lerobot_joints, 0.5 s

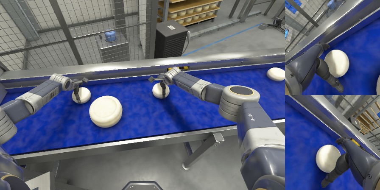R joints 13 68 -98 36 63 -35 33, 694 -120 35, -4 0 -100, 99 12 -4, 96, tips 15 -31 112, 21 124 112, 4 125 114, -12 125 110, -29 120 89. L joints 44 67 -99 44 62 -35 30, 654 390 36, -4 -1 -100, -97 -25 4, 96, tips 15 31 112, 21 -124 112, 4 -124 113, -13 -124 110, -29 -121 88. Torso joints 652. Base. Head 0 52. Camera 111 1 707, 62 0 -79, 0 -100 0
{"right_j1.pos": 12.8, "right_j2.pos": 67.8, "right_j3.pos": -98.4, "right_j4.pos": 36.4, "right_j5.pos": 63.2, "right_j6.pos": -35.5, "right_j7.pos": 32.8, "right_grip.pos": 100, "right_thumb_x.pos": 15.1, "right_thumb_y.pos": -30.9, "right_thumb_z.pos": 112.5, "right_index_x.pos": 20.8, "right_index_y.pos": 124.0, "right_index_z.pos": 112.0, "right_middle_x.pos": 4.3, "right_middle_y.pos": 124.6, "right_middle_z.pos": 113.9, "right_ring_x.pos": -12.3, "right_ring_y.pos": 124.9, "right_ring_z.pos": 109.7, "right_little_x.pos": -29.2, "right_little_y.pos": 120.4, "right_little_z.pos": 88.5, "left_j1.pos": 43.6, "left_j2.pos": 67.4, "left_j3.pos": -99.2, "left_j4.pos": 43.6, "left_j5.pos": 62.3, "left_j6.pos": -35.3, "left_j7.pos": 29.6, "left_grip.pos": 100, "left_thumb_x.pos": 15.2, "left_thumb_y.pos": 30.8, "left_thumb_z.pos": 111.7, "left_index_x.pos": 21.4, "left_index_y.pos": -124.0, "left_index_z.pos": 112.4, "left_middle_x.pos": 3.7, "left_middle_y.pos": -124.2, "left_middle_z.pos": 113.3, "left_ring_x.pos": -12.8, "left_ring_y.pos": -124.5, "left_ring_z.pos": 110.1, "left_little_x.pos": -29.3, "left_little_y.pos": -120.8, "left_little_z.pos": 88.5, "t1.pos": 652.0, "forward.pos": 0.0, "left.pos": 0.0, "turn_left.pos": 0.0, "pan.pos": -0.1, "tilt.pos": 51.5}

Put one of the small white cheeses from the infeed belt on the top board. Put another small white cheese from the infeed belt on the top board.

{"right_j1.pos": 9.1, "right_j2.pos": 64.3, "right_j3.pos": -98.9, "right_j4.pos": 28.4, "right_j5.pos": 66.4, "right_j6.pos": -30.4, "right_j7.pos": 29.0, "right_grip.pos": 100, "right_thumb_x.pos": 15.0, "right_thumb_y.pos": -31.1, "right_thumb_z.pos": 112.3, "right_index_x.pos": 21.5, "right_index_y.pos": 123.8, "right_index_z.pos": 112.7, "right_middle_x.pos": 4.4, "right_middle_y.pos": 124.3, "right_middle_z.pos": 114.1, "right_ring_x.pos": -12.3, "right_ring_y.pos": 124.5, "right_ring_z.pos": 110.2, "right_little_x.pos": -28.8, "right_little_y.pos": 120.5, "right_little_z.pos": 88.4, "left_j1.pos": 40.4, "left_j2.pos": 64.0, "left_j3.pos": -100.2, "left_j4.pos": 36.7, "left_j5.pos": 64.2, "left_j6.pos": -30.3, "left_j7.pos": 27.2, "left_grip.pos": 100, "left_thumb_x.pos": 15.3, "left_thumb_y.pos": 30.8, "left_thumb_z.pos": 111.7, "left_index_x.pos": 21.5, "left_index_y.pos": -123.6, "left_index_z.pos": 111.5, "left_middle_x.pos": 3.7, "left_middle_y.pos": -124.2, "left_middle_z.pos": 113.2, "left_ring_x.pos": -12.8, "left_ring_y.pos": -124.1, "left_ring_z.pos": 110.3, "left_little_x.pos": -29.1, "left_little_y.pos": -120.9, "left_little_z.pos": 88.5, "t1.pos": 652.3, "forward.pos": 0.0, "left.pos": 0.0, "turn_left.pos": 0.0, "pan.pos": 0.1, "tilt.pos": 51.6}
